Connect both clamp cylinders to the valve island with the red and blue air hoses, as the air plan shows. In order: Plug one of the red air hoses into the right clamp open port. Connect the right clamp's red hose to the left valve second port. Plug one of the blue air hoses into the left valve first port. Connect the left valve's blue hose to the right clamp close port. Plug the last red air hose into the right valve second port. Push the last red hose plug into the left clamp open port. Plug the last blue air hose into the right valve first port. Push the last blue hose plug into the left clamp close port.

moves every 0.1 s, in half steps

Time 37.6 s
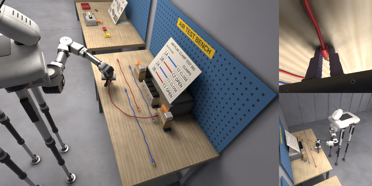C546 R463755520495588547401500490014e387683530

R500482494
R501464486500502500500
R509452476500514500500
R519450467500526500500
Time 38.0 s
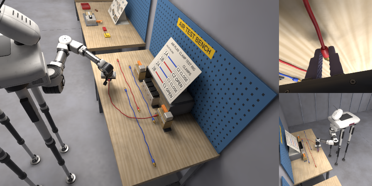C546 R465747516499588547400500497014e387680529

R531454465500532500500e510472494
R539462463500536500500e519476494
R545470463500538500500e521486497
R549478465498538501500e526494499
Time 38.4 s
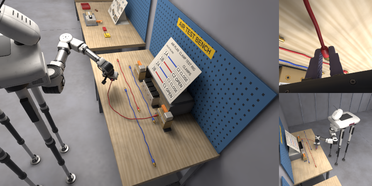C546 R473739508511588546403500524014e390675528

R550484466498538501500e524498500
R553488467500538500500e527500500
R553490467499538498500e530504498
R556494467499538498500e528504499
